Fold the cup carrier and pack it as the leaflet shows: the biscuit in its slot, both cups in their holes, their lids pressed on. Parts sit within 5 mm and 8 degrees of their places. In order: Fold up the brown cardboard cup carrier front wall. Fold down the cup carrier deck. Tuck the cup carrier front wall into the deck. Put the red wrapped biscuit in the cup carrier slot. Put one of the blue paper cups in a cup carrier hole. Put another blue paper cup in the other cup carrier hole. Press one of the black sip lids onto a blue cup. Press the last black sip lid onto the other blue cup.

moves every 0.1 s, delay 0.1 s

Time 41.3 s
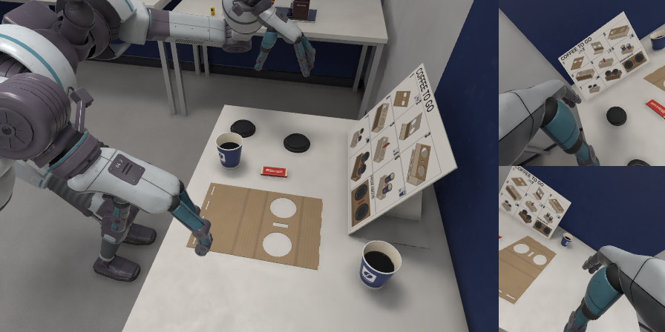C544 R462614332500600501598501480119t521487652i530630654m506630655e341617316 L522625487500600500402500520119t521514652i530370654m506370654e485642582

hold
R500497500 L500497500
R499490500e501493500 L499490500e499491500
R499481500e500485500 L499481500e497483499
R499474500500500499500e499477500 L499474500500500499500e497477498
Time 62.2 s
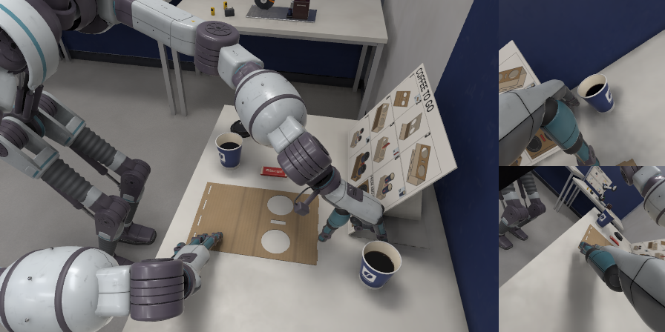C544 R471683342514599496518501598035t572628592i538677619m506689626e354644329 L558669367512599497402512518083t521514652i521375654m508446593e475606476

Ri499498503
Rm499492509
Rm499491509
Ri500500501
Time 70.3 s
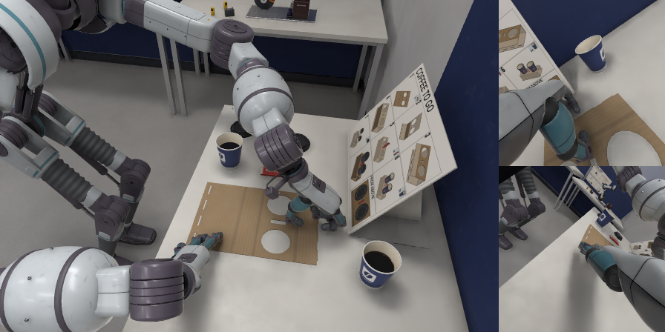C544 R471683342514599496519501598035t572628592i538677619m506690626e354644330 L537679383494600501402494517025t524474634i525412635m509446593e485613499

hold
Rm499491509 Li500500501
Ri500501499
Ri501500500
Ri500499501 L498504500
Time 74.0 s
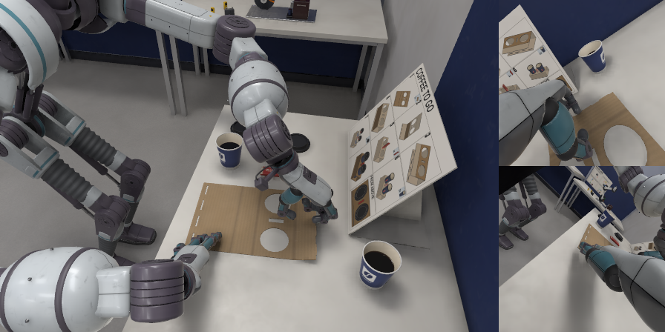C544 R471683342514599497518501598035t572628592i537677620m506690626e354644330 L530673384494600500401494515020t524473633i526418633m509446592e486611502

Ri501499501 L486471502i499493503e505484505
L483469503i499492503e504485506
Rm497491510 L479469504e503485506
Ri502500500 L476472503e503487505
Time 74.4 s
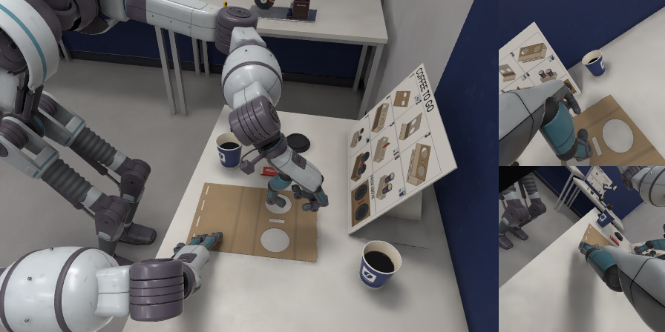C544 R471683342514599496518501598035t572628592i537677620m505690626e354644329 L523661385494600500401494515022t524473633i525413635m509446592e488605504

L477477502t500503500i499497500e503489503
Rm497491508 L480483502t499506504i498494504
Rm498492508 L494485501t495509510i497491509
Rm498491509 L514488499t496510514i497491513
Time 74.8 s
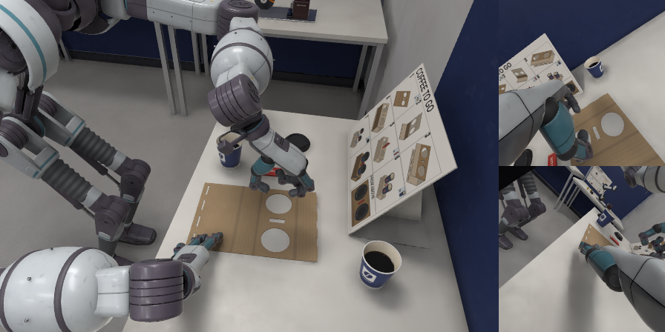C544 R471683342514599496518501598035t572628592i538677619m505690626e354645329 L514651387494600500401494515027t524475634i524409636m509446592e489601506

Rm499491509 L532494495500500500500t499509515i499494514
L544501489500500498500t502509510i499491510e496495488
Rm499491509 L550507485500500496500t503509505i500493504e494496482
L552509484499500496500t503512502i500488501e493498479
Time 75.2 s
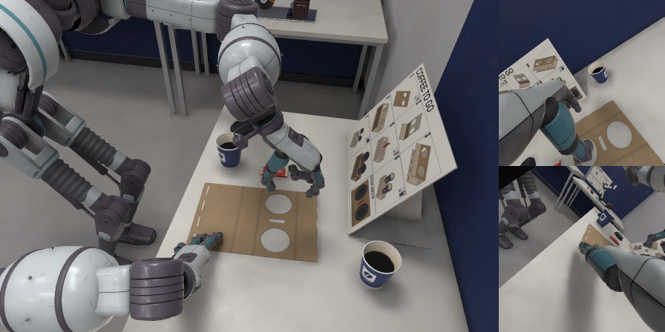C544 R471683342513599496519501598035t572628592i538677619m505689626e354644329 L524648385494600500401494515046t521488652i522397653m509446592e489598503

Rm499491510 L551512483499500495500t502512500i500487500e491502477
Ri500499501 L550513481498500493500t501512500i500490501e489502472
L545516477498500491500t498512499i500489499e486505468
L539519474498500489500t497511499i500491499e483508465
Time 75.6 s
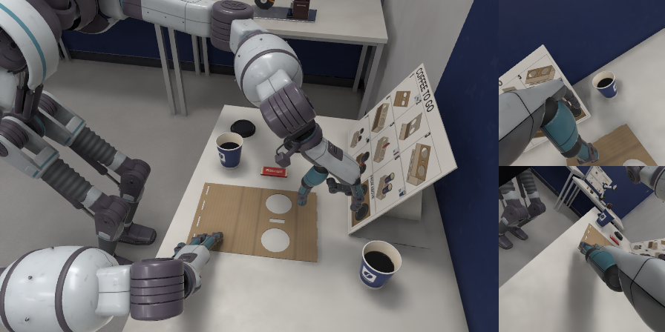C544 R471683342513599496519501598035t572628592i538677619m506690626e354644329 L545652378500600500401500515068t524502653i521381655m509446592e485598492

Ri499499501 L528526477498500490500t498508498i500491498e483513469
L516533485498500493500t499504499e488517482
L507535495e493518493
L502529500e497515499
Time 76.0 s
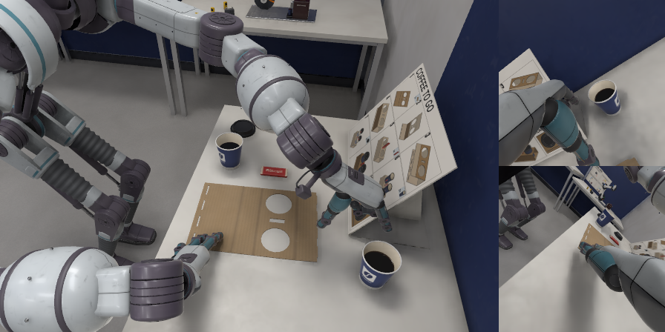C544 R471683342514599496519501598035t572628592i538677619m506690625e354644329 L557661369510599498402511515085t521514652i521370653m509446592e478602480

Rm500490510 L501516499
L500509499m500499501
hold
Ri499499502
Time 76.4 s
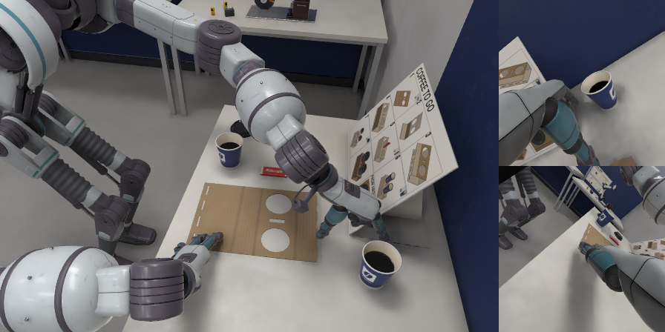C544 R471683342514599496519501598035t572628592i538677619m506689626e354644330 L558669369512599498402512515086t521514652i521370653m508446593e477606479

hold
Ri499500501 L500501500t500497501i500504501
Rm500491510 L497501500500500501500t500493501i500507502
Ri500501499 L493501501501500503500t500490502i500509502
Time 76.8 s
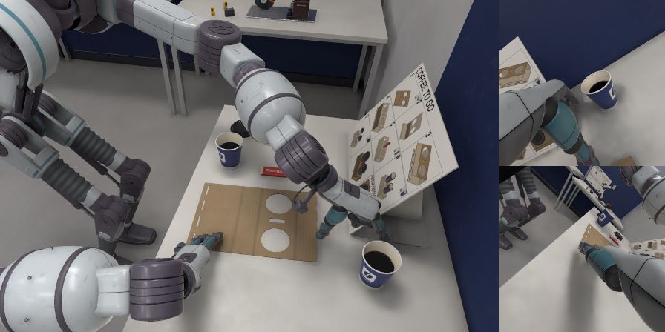C544 R471683342514599496519501598035t572628592i537677620m506689626e354644330 L558669369512599498402512515085t521514652i521371653m508445593e477606479

L488500501501500505500t500489501i500510501
Ri500499500 L482499502501500507500t500490500i500511500
L477499502501499509500t500490500i500510500
Ri501500500m500490510 L474499503502499510500t500491500i500510500
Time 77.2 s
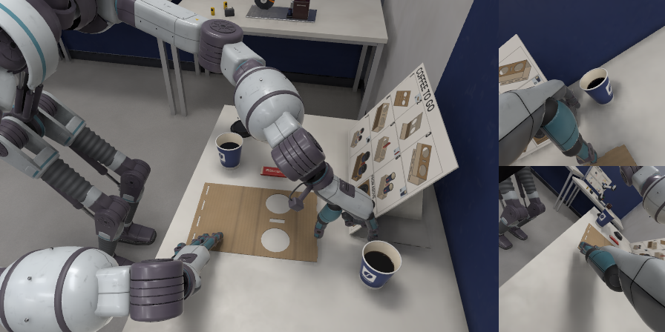C544 R471683342514599496519501598036t572628592i537678619m506690625e354644330 L552669370506600499401506515065t521500654i521385655m508445593e478606481

Ri501499500 L472499502502500511500t500491500i500510497e504498505
L474500502502500510500t501491496i501511491e503498504
Ri500499500 L480504502502499509500t501491491i502510486e500501502
Ri500499502 L486509501501499506500t502491486i503509484e499504500
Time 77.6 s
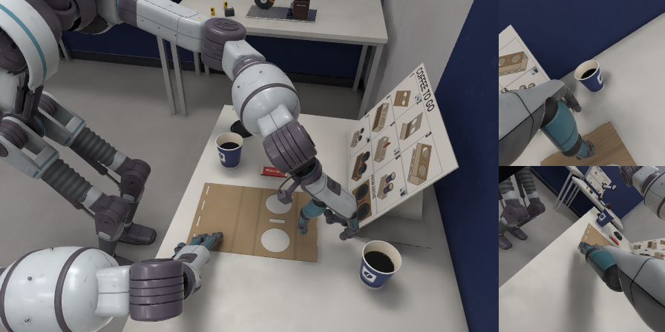C544 R471683342514599496519501598035t572628592i538677619m506690626e354645329 L540668371493600500401493514046t521489653i522399651m508445593e480606484

Ri500501500 L491517501501500504500t502492485i502508489
Ri500500501 L495519500i501503495
L497518500t500494493i500503499
L497514500
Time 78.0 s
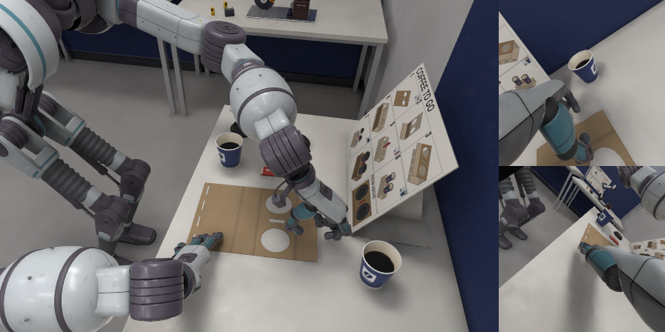C544 R471683342514599496519501598035t572628592i538678619m506690626e354644329 L536673372487599502402487513030t524478636i525410635m508445593e479609484

L497510500
L496507501t500498500
Ri499500500 L496505501
L497503501
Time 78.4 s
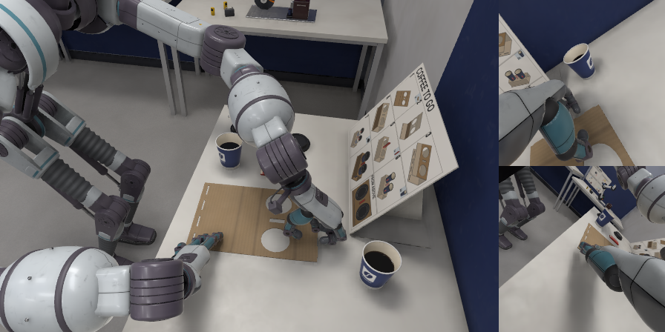C544 R471683342513599496519501598035t572628592i538678619m506690626e354644329 L534677372487599502402487513025t524473633i525412635m508445593e479612485

L497502500
L497501499
L497502500
L498501500
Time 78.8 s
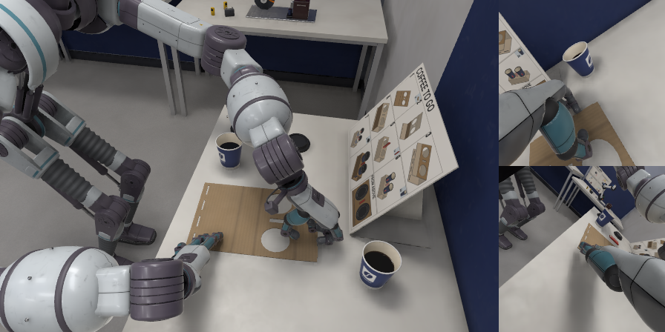C544 R471683342514599496519501598035t572628592i537678619m506690626e354644329 L532678373487599502402487513024t524472634i525411635m508445593e479613486

Ri501500500
L499501499
hold
Ri500500499 Li501503499
L501501500500501501500
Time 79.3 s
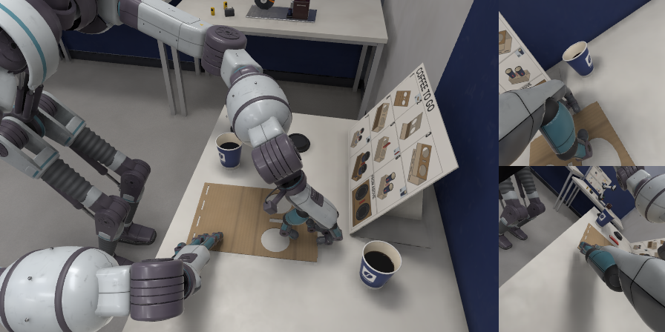C544 R471683342514599496519501598035t572628592i538678619m507690626e354644329 L532678373487599502402487513025t524472634i525409636m508445593e479613486

Ri500499500 L502501500499503501500i501504499
L504502501499506500500i500504499
Ri500500501m499490510 L505502501499509500500
L505501503498513500500i500502499e507500514
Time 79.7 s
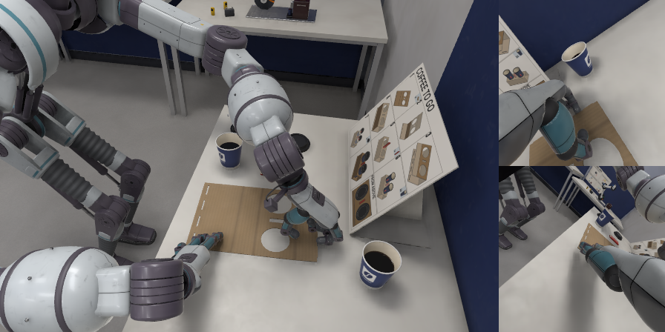C544 R471683342514599496519501598035t572628592i538677619m507690626e354644329 L532678373486599501402486516024t524472634i525411635m508445593e480613487

L505501504497516501500e508500519
L505501505497517501500i500498500e508502521
L504502505497518501500
L504502505497517500500i500498501
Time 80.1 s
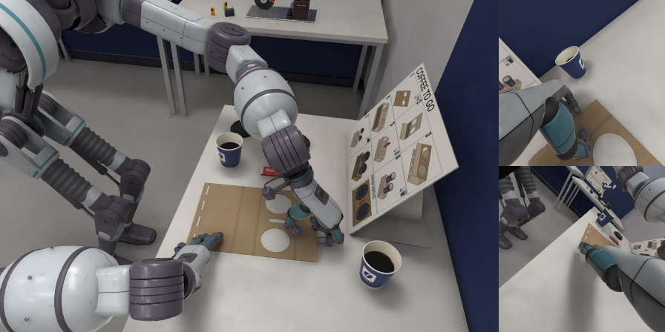C544 R471683342514599496519501598035t572628592i538678619m506690625e354644330 L534678375487599502409487538022t524472634i525413634m508445593e483613494

L504501504497515500500
L503501503498512501500
L503501502499508501500
L501501501499505501500
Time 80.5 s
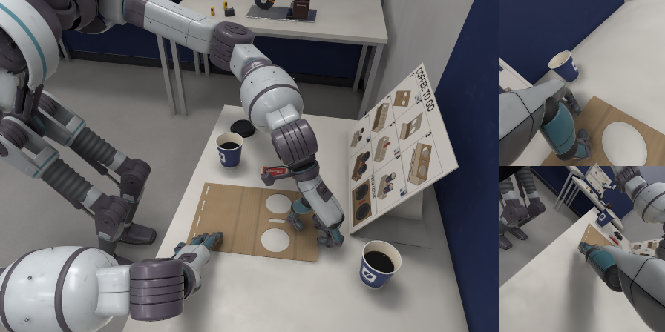C544 R471683342514599496519501598035t572628592i538678619m506689626e354644329 L535679376487599501419488558023t524472634i525411635m508445593e484615500

L498501500
L497502500
Ri500499500 L497502500
L498501500
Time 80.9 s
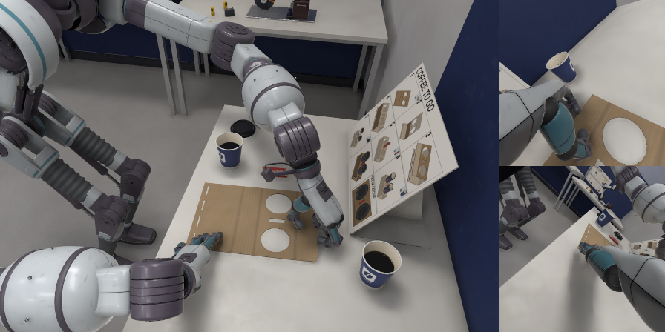C544 R471683342514599496519501598035t572628592i538678619m506689626e354644329 L535679377486599501422489561023t524472634i525411635m508445593e485616501

Rm500491511 L498501500
Ri500498502
hold
Ri500500501 Li500502500
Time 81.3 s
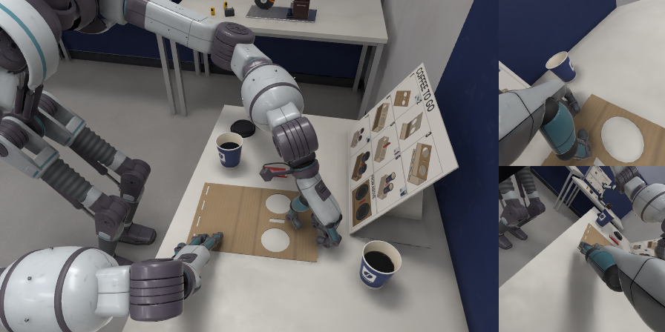C544 R471683342514599496519501598035t572628592i538677619m506690626e354644329 L534679377486599501422489561024t524472634i525410635m508445593e485616502

Ri500501500m500490510 Li500503499
Rm500492508
Rm500491509 L500500500500500501500
Rm500492508 L500498500501500503500
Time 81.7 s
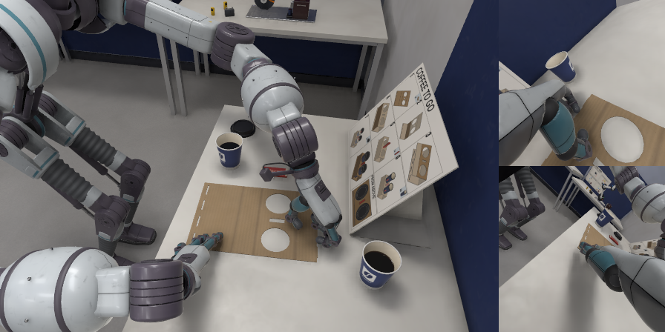C544 R471683342514599497519501598035t572628592i538677619m506690626e354644329 L534679377486599501422488561024t524472634i525410635m508445593e485616502

L501495500501500505500i500503499e500492494
L501494499501500508500e500488492
Rm499491509 L500492499501500509500i500503499e500486490
L500491499502500510500i500503499e499487488
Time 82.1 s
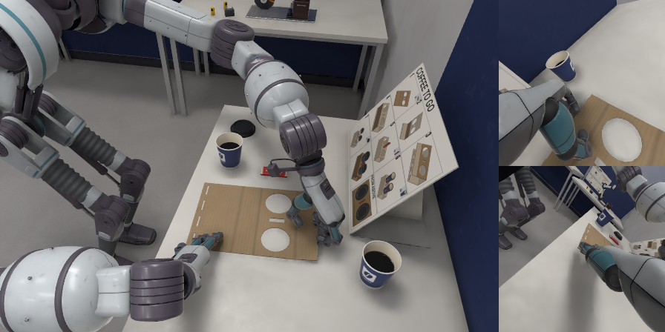C544 R471683342513599496519501598036t572628592i538678619m507690625e354644329 L534676377478597502423481561024t524472634i525411635m508445593e485614500

L500491499501500508500e499489490
Ri500499500
Rm499490510 Li500504500
hold
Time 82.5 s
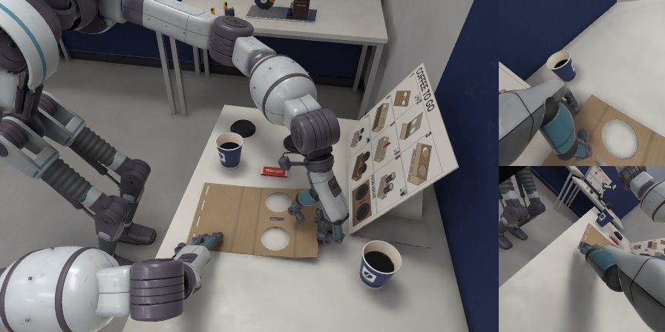C544 R471683342513599496519501598035t572628592i537677619m506690625e354644329 L534673377469595503425474560024t524472634i525411635m508445593e484609496

Ri500499501 L499501499
Ri500500501 L498498499
L497494500501500502500i500504499
Ri500499502 L495489501
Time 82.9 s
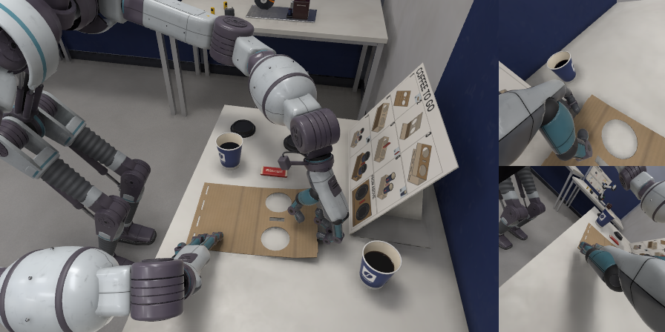C544 R471683342513599496519501598035t572628592i537678619m506690625e354644329 L534673377469595503425474560024t524472634i525411636m508445593e485609496

Ri500499501 L493484501500500502500e503490504
L488480501500501500500e506485510
Rm499490511 L484476501500501497500i500504498e508483515
L478475502499501494500e510485521
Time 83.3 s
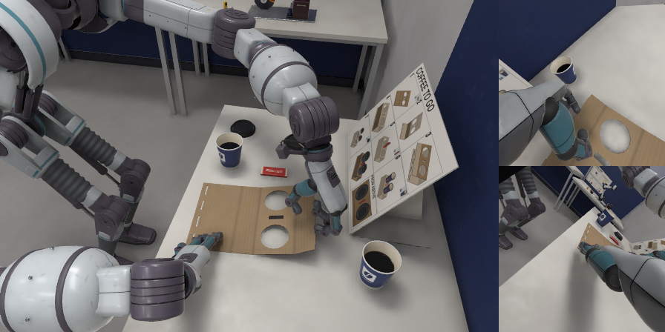C544 R471683342514599496519501598035t572628592i538677619m507690625e354644330 L531665378469595503425473560024t524472634i525411635m508445593e486605498

L473473504499500491500
L470474505499500489500
L470476504499501488500
L475481502499500490500t500504500i499498500
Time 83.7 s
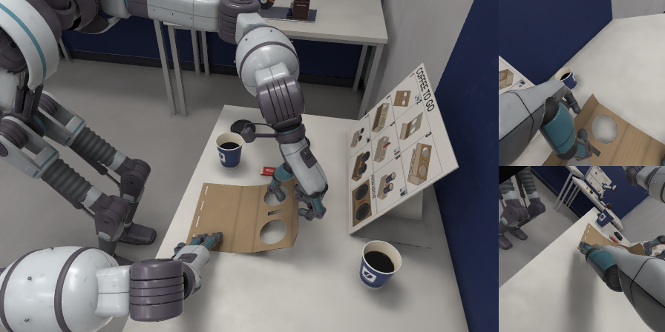C544 R471683342514599496519501598035t572628592i538677619m506690626e354644330 L520654380483598501422486560023t524472634i525413634m508445593e490598508

L485486500500497493500t499507505i498494506
L499491498501493496500t498510510i497490511e500488495
L512493495501488498500t497510514i496485517e497488486
L523496492501484498500t499508514i497486516e495491480
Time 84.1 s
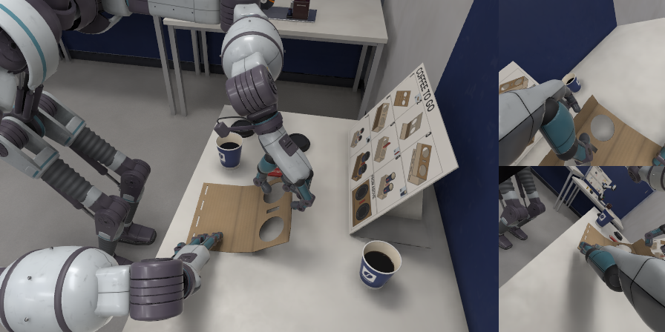C544 R471683342514599496519501598035t572628592i537677619m506690626e354644329 L516648380493600500417494555036t522481641i523403643m508445593e491593510

L533500489501482497500t501504509i499495510e492495474
L538508488501482495500i501502502e491500470
Rm500490510 L540509487500481494500e489500468
L539513487499482492500t500501500e487504467
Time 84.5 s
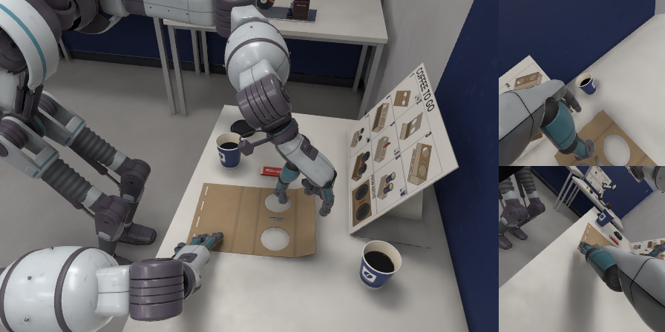C544 R471683342514599496519501598035t572628592i537677619m506690626e354644329 L529649375497600499405497532045t523486653i521396656m508445593e488591500

L540513487499485490500t499502500e486505468
Rm500491509 L533514489499490489500e488506475
L523514493499495490500e493511486
Ri501500500 L513507496499498492500e497511496
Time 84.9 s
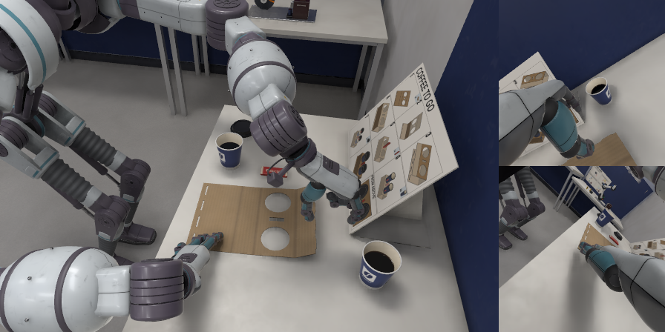C544 R471683342514599496519501598035t572628592i537677619m506689626e354644329 L544654370509600499401509514047t522488653i521396655m508445593e483593487

L506505499
hold
hold
hold
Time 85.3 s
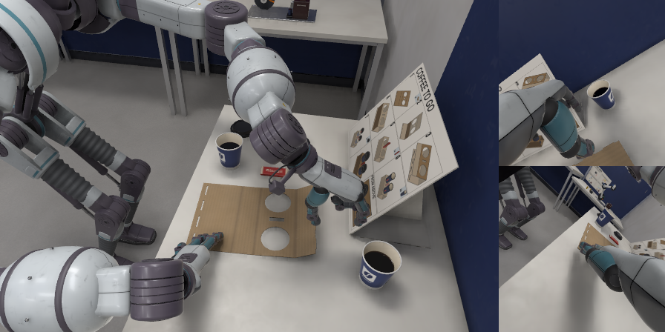C544 R471683342513599496519501598035t572628592i538677619m506690626e354644329 L546655370514599498402514513047t522488653i521396655m508445593e482596486

L504506501t500505500i500496499
L507512502t500508500i500492499
L511518502500500501500t500511501i500489500
Ri500500501 L512520501t500511500i500489500
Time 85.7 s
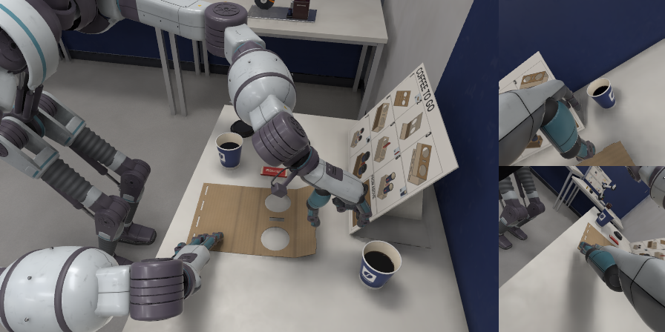C544 R471683342513599496519501598035t572628592i538677619m506690626e354644329 L548658371514599498402514512055t522493653i521390654m508445593e482597486

Rm500491510 L514522502t500511500i500489500
L513522502t499511499i500493500
Ri500497503 L511517503500499501500t500511499i501491499
Ri500496504m501490510 L507508503500499502500i500493498
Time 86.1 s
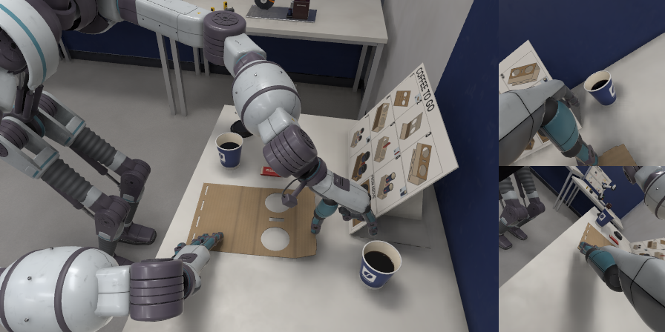C544 R471683342513599496519501598036t572628592i538678619m506690626e354644329 L553666371513599498402513512077t521508653i521377654m508445593e480602484

Ri500497503 L499493503500500503500t500504499e502492503
Ri500501499 L491480502500500504500e505485507
Ri500501499 L485469501500500505500i500496499e506481508
Ri500501498 L480468501501500507500e506483507
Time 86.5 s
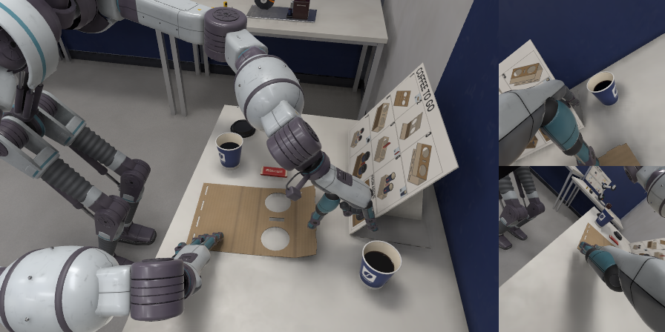C544 R471683342513599496519501598035t572628592i538677620m507689626e354644330 L551662373508600498401508512083t521514652i521376654m508445593e481600485

Ri500501498 L475465501502500510500e504481505
Ri500500499m500491510 L469467503502500513500e504483505
Ri500499501 L463469504502500513500e504484507
L458475506502500513500e504489508
